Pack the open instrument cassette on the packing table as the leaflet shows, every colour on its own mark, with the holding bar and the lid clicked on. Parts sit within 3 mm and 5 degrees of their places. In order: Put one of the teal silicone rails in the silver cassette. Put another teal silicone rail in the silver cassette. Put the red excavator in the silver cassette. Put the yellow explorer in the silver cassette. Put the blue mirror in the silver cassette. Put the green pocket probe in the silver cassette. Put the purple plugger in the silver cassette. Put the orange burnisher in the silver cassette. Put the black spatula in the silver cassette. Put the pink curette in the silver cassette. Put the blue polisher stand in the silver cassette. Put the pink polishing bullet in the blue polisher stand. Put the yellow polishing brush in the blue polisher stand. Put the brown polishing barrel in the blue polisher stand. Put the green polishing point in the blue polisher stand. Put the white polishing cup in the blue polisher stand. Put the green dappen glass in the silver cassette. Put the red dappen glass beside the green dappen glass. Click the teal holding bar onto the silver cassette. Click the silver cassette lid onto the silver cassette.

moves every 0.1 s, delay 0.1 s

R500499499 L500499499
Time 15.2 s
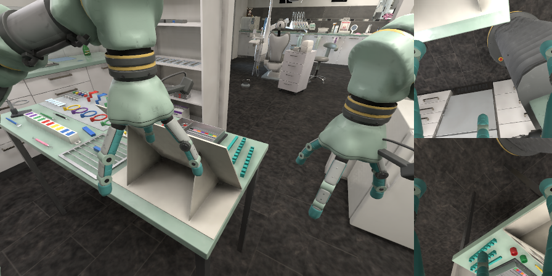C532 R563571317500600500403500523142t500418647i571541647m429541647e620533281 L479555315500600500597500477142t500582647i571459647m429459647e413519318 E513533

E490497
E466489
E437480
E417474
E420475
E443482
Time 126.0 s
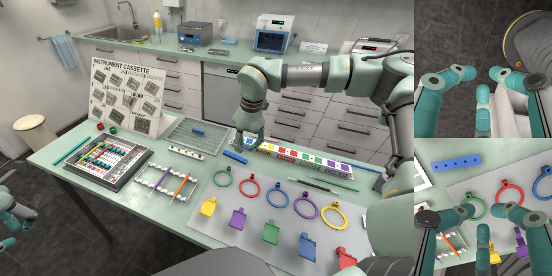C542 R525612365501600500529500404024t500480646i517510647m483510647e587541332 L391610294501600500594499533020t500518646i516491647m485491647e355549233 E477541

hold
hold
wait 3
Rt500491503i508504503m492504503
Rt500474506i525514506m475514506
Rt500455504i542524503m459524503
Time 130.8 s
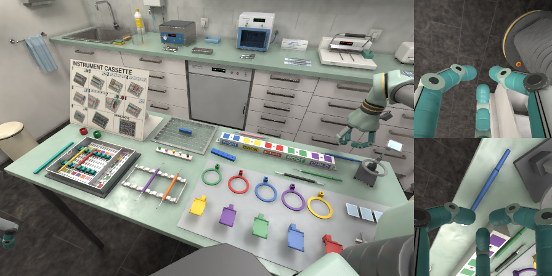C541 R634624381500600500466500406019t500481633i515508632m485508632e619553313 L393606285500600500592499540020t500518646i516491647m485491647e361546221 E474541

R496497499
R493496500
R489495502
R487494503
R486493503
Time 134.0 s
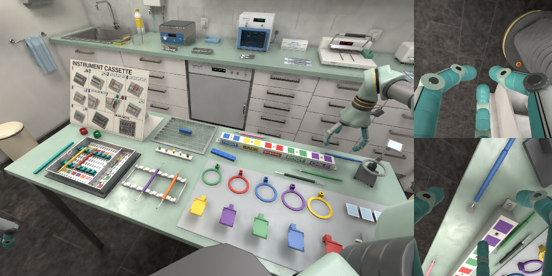C541 R627621383500600500466500406097t500439647i547527647m453527647e619552313 L393606285500600500592499540020t500518646i516491647m485491647e361546221 E474541

Rt500509500i490494500m510494500
Rt500509500i489494500m511494500
Rt500509500i489494500m511494500
Rt500512500i489494500m511494500
Rt500512500i489494500m511494500
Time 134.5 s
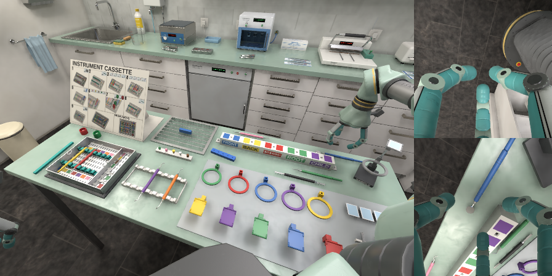C541 R627621383500600500466500406060t500454647i530517647m470517647e619552313 L393606285500600500592499540020t500518646i516491647m485491647e361546221 E474541

Rt500513500i494496500m510495500
Rt500513500i495497500m505497500
Rt500513500i496498500m503498500
Rt500503498i495497498m505497498
Rt500505497i491495496m509495496
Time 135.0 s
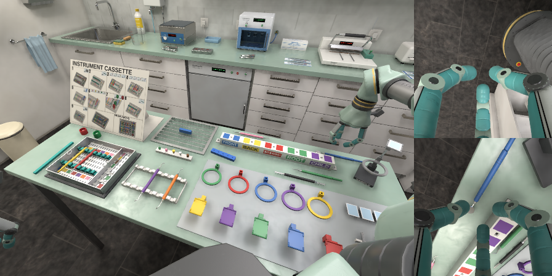C541 R627621383500600500466500406030t500474647i519511647m481511647e619552313 L393606285500600500592499540020t500518646i516491647m485491647e361546221 E474541

Rt500503499i498499499m502499499
Rt500507499i496498498m504498498
Rt500509498i493496497m507496497
Rt500509497i490494495m510494495
R500499498t500497502i506504503m493504503
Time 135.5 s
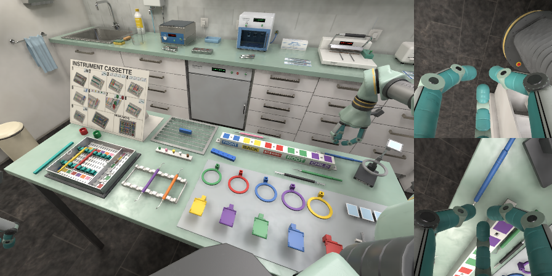C541 R627621383500600500466500406012t500483644i511506643m489506644e619552313 L393606285500600500592499540020t500518646i516491647m485491647e361546221 E474541

R503502497
R507506496
R511510495
R513512494
R514513494501499499500
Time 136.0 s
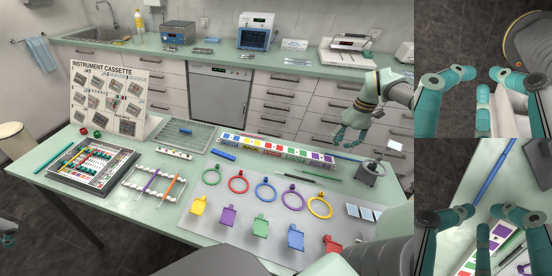C541 R629623383500600500466500406023t500480646i517510646m483510646e619553313 L393606285500600500592499540020t500518646i516491647m485491647e361546221 E474541

R512511494
R510508495
R506504496
R503501497
hold
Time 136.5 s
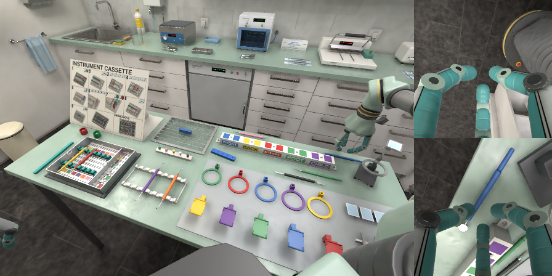C541 R634628381501600500467501406024t500480646i517510646m482510647e619555313 L393606285500600500592500540020t500518646i516491647m485491647e361546221 E474541

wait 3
R499499498
R499500498
R499501497
R499503497
R499504497500501500500
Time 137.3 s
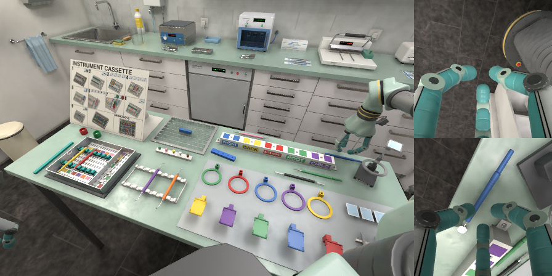C541 R634629381501600500467501406024t500480646i517510646m482510647e620555313 L393606285500600500592499540020t500518646i516491647m485491647e361546221 E474541

R499505497
R499505498
R500505498
R500506499
R500505498
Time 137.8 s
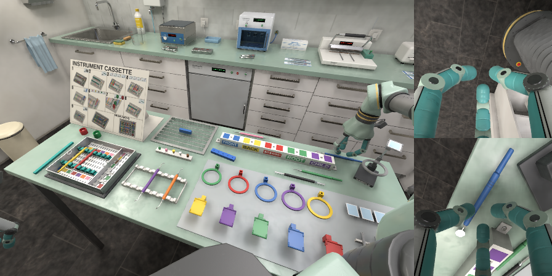C541 R634632380501600500466500406024t500480646i517510646m482510647e620556313 L393606285500600500592499540020t500518646i516491647m485491647e361546221 E474541

R500505498
R500505498
R500506498
R499506499
R498505499
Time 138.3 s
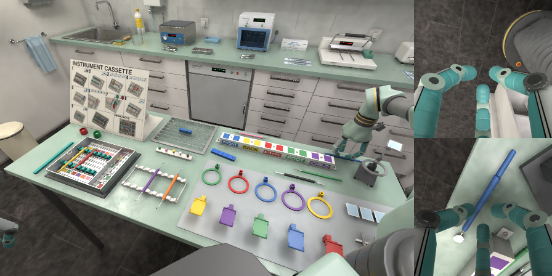C541 R635635380501600500466500406024t500480646i517510646m482510647e619557313 L393606285500600500592499540020t500518646i516491647m485491647e361546221 E474541

R498505499
R499505499
R500506498
R500506498
R500506498
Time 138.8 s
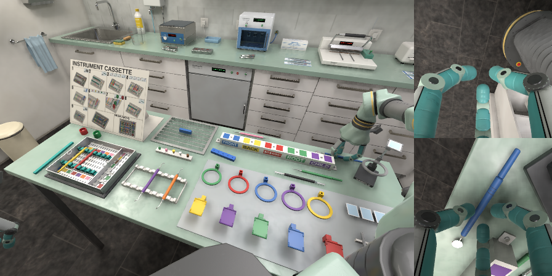C541 R634638380501600500466500406024t500480646i517510646m482510647e618558314 L393606285500600500592499540020t500518646i516491647m485491647e361546221 E474541

R499505498
R499504498
R499498498
hold
R500498499
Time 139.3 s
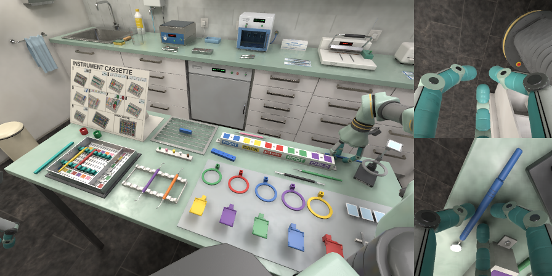C541 R635640380501600501466501406023t500480646i517510646m483510646e618558315 L393607285501600500592499540020t500518646i516491647m485491647e361546222 E474541

hold
hold
hold
Rt500505500i496497500m504497500
hold
Rt500505500i496497500
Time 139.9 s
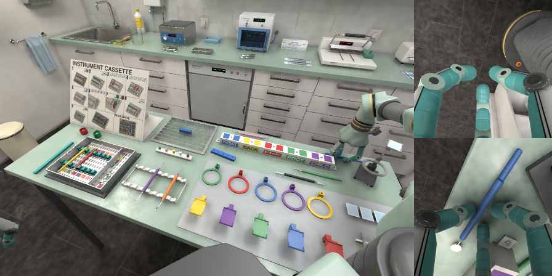C541 R634640380501600500466500406024t500480646i517510646m483510646e618558315 L393606285500600500592499540020t500518646i516491647m485491647e361546221 E474541

Rt500505500i496497500m504498500
Rt500505500i496498500m504498500
Rt500499500i496497500m504497500
Ri495497500m505497500
Ri495496499m505496499
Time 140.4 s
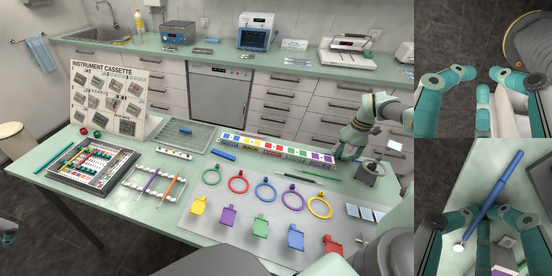C541 R634640380501600500466501406011t500486647i511507647m488507647e618558315 L393606285500600500592499540020t500518646i516491647m485491647e361546221 E474541

R499500499i495496499m505497499
Ri495497499m505497499
Rt500502499i499499499m501499499
Rt500506498i495497497m505497497
Rt500508497i493496495m507496495
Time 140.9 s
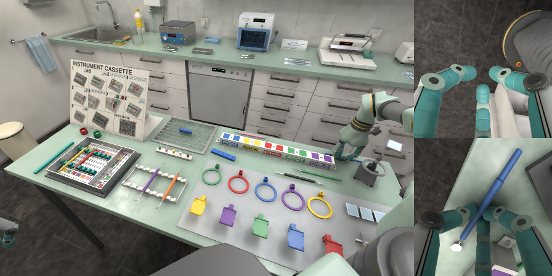C541 R634640380501600500466501406006t500483647i507504647m493505647e618558315 L393606285500600500592499540020t500518646i516491647m485491647e361546222 E474541

Rt500507497
R499499498i493495496
hold
hold
R500497498
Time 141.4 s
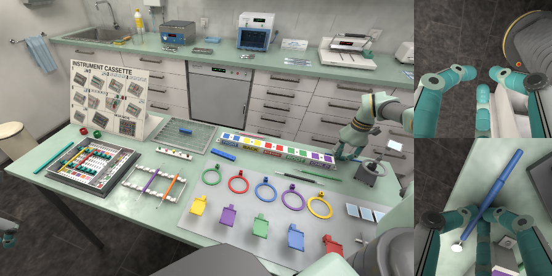C541 R634640380501600500466501406004t500485647i506504646m494505646e618558315 L393607285500600500592499540020t500518646i516491647m485491647e361546221 E474541

R500495499
R499492499
R499489500
R499486499500500501500
R500485499
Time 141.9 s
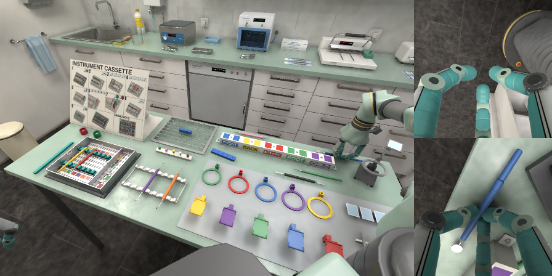C541 R634639380501600500466501406004t500485647i506504646m494505646e618558314 L393606285500600500592500540020t500518646i516491647m485491647e361546221 E474541

R500486498
R499488498
R499490498
R498491499
hold
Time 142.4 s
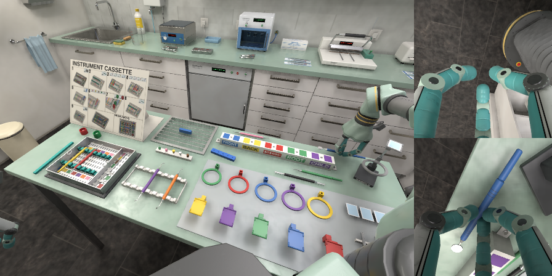C541 R634634380500600500466500406004t500485647i506504646m494505646e619556313 L393606285500600500592499540020t500518646i516491647m485491647e361546221 E474541

hold
hold
hold
R499491498
R499483498
R497472497
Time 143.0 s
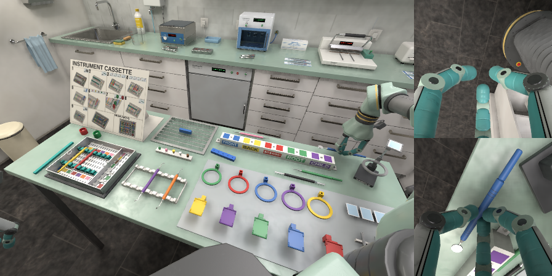C541 R634632381500600500466500406004t500485647i506504646m494505646e619556313 L393606285500600500592500540020t500518646i516491647m485491647e361546221 E474541

R493466497
R479467498499501500500
R465473500499503500500
R453483501499504499500m506496497
R449491501500505499500
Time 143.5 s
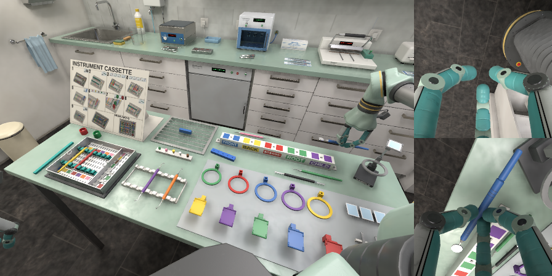C541 R630622380500600500466500406004t500485647i506504646m494505646e621553310 L393606285500600500592500540020t500518646i516491647m485491647e360546221 E474541

R447496499500506500500
R447498498500507501500
R446498495500509501500
R445499494500510500500
R445499491500512500500
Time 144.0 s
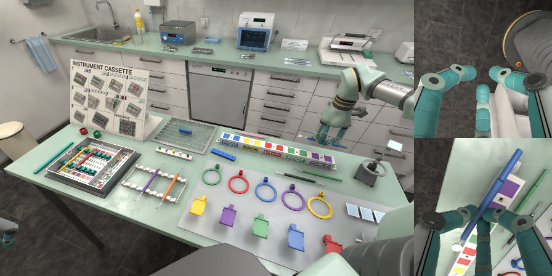C541 R607619380501600500457500410004t500485647i506504646m494505646e621553311 L393607285500600500592500540020t500518646i516491647m485491647e361546221 E474541

R446500490500513500500
R449499489500513501500e490495511
R450499490500513501500
R451499491500513501500
R450501491500513500500
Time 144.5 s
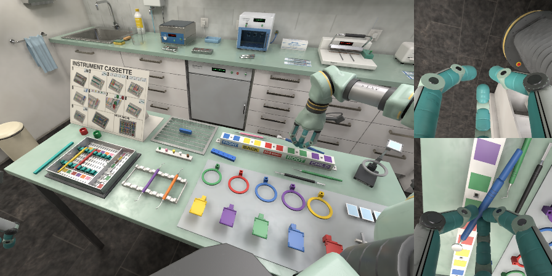C541 R587620377501600500443500418004t500485647i506504646m494504646e618552315 L393607285500600500592499540020t500518646i516491647m485491647e361546221 E474541

R449502490500513500500
R448501489500513500500
R447499489500513501500
R448497489500513501500e475495522
R448497490500514501500
